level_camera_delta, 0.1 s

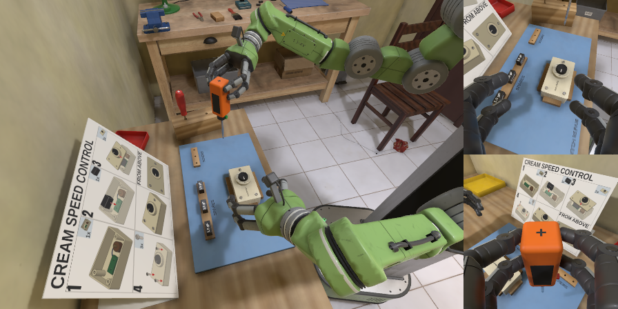R -36 361 541, -52 42 -74, -82 0 58, 35, tips 18 -24 146, 18 26 146, -18 26 146, -18 -24 146. L 40 460 260, -40 61 69, 86 -2 51, 75, tips 18 46 147, 18 -45 147, -18 -45 147, -18 45 147. Base. Camera 655, -1 77 64, 100 2 0

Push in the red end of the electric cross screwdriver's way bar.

R520500451500480500485t500537481i500450469m500449469r500549470 L498496528511511505501t500500500i500499500m500499500r500501500 B500500500
